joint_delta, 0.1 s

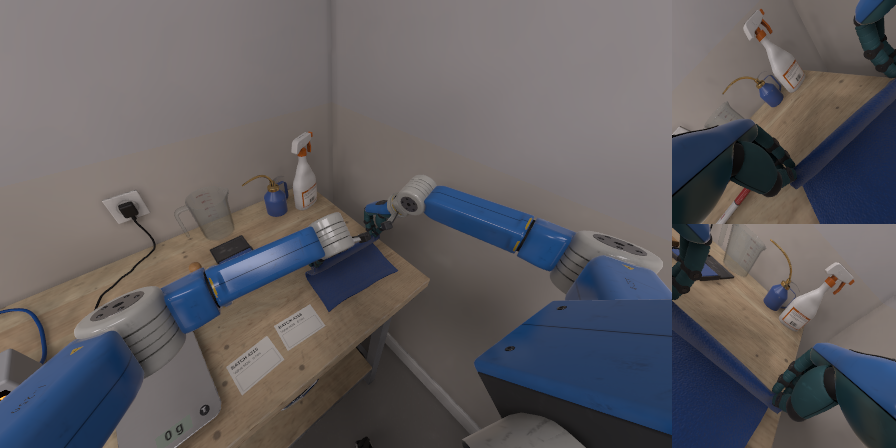R joints 35 65 -40 93 60 -51 19, 627 -320 134, 0 0 -100, 97 25 0, 0, tips 14 42 122, 21 54 125, 4 55 124. L joints 65 7 -67 78 25 -94 91, 574 -124 135, 1 0 -100, -97 -26 0, 0, tips 16 -42 122, 20 -55 125, 4 -53 124. Torso joints 728. Base. Head -19 42. Camera 133 -30 676, 70 -24 -67, -33 -95 0

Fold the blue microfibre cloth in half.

R443532509546487529518500t506526487i499481491m501492496 L474484479526479478531500t503473486i500521490m501509495 B500500500
